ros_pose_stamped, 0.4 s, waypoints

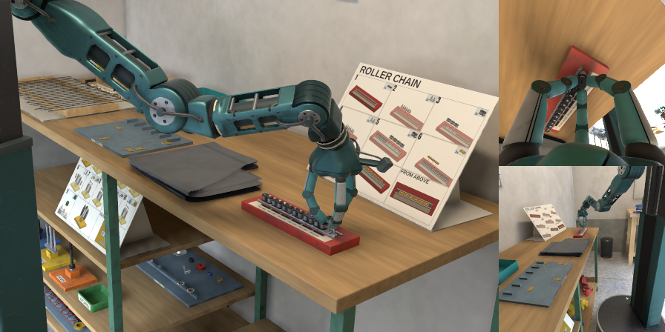R 238 -564 55, 0 0 -100, -92 38 0, 16, tips 0 -16 152, 14 8 152, -14 8 152. Base. Camera -834 -966 551, 83 45 -33, 49 -87 3
pose: {position: {x: 0.2380, y: -0.5637, z: 0.0550}, orientation: {x: 0.556, y: -0.831, z: 0.000, w: 0.001}}
gripper: {position: 0.0156}
thumb: {thumb_x: 0.0000, thumb_y: -0.0162, thumb_z: 0.1524}
index: {index_x: 0.0141, index_y: 0.0082, index_z: 0.1519}
middle: {middle_x: -0.0137, middle_y: 0.0079, middle_z: 0.1519}
base: {forward: 0.0000, left: 0.0000, turn_left: 0.000}

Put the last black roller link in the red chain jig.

pose: {position: {x: 0.2348, y: -0.5644, z: 0.0540}, orientation: {x: 0.556, y: -0.831, z: 0.000, w: 0.001}}
gripper: {position: 0.0007}
thumb: {thumb_x: 0.0000, thumb_y: -0.0131, thumb_z: 0.1509}
index: {index_x: 0.0129, index_y: 0.0060, index_z: 0.1517}
middle: {middle_x: -0.0126, middle_y: 0.0058, middle_z: 0.1513}
